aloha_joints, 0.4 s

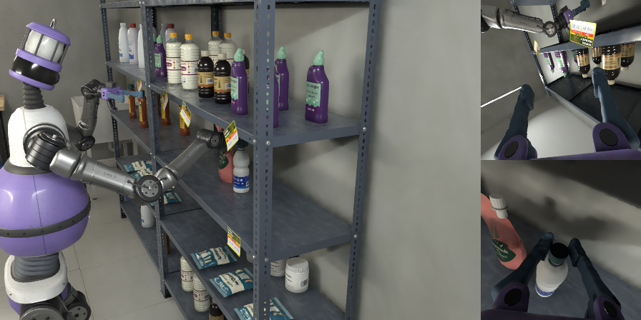R joints 57 8 -28 66 -146 41 -2, 792 -99 216, 86 42 -27, 44 -90 -1, 26. L joints 44 43 -8 142 -109 62 20, 406 134 400, 61 -79 -7, 79 61 -1, 100. Torso joints 280. Camera 10 -1708 729, 41 86 -31, 90 -44 -1
[0.761, 0.749, -0.137, 2.476, -1.899, 1.084, 0.350, 1.00, 0.995, 0.144, -0.494, 1.147, -2.551, 0.710, -0.043, 0.26, 0.280]

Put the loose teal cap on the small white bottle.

[0.760, 0.749, -0.137, 2.474, -1.899, 1.083, 0.349, 1.00, 0.985, 0.144, -0.497, 1.140, -2.549, 0.693, -0.048, 0.00, 0.280]
